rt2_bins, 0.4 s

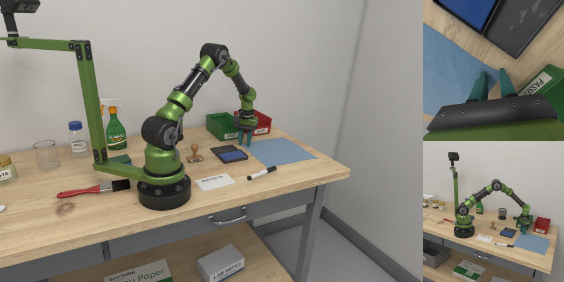R 476 -130 13, 0 0 -100, 2 100 0, 28. Camera -656 -421 521, 85 34 -40, 37 -93 1

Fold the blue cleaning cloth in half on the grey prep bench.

0 128 128 128 128 129 128 204
